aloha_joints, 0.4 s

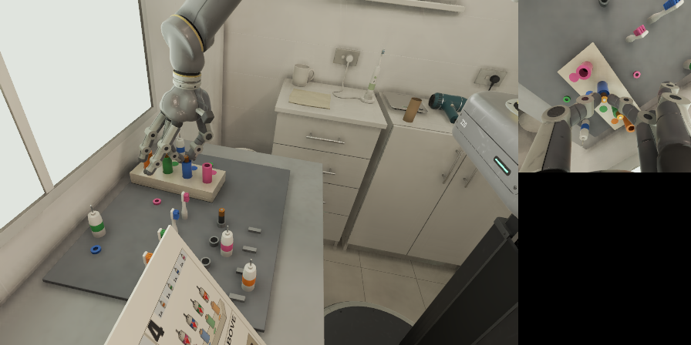R joints 16 58 2 82 -9 45 -76, 688 -142 113, 5 5 -100, 68 73 7, 9, tips 0 -18 175, 30 102 174, 0 14 178, -30 96 176. Torso joints 904. Base. Camera 429 451 523, 9 -81 -58, -98 -18 10
[0.276, 1.009, 0.039, 1.425, -0.153, 0.783, -1.323, 0.06, 0.000, -0.018, 0.175, 0.030, 0.102, 0.174, 0.000, 0.014, 0.178, -0.030, 0.096, 0.176, 0.904, 0.000, 0.000, 0.000]

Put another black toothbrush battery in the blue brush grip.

[0.276, 1.009, 0.039, 1.426, -0.153, 0.783, -1.323, 0.10, 0.000, -0.022, 0.176, 0.030, 0.103, 0.174, 0.000, 0.018, 0.178, -0.030, 0.095, 0.176, 0.904, 0.000, 0.000, 0.000]
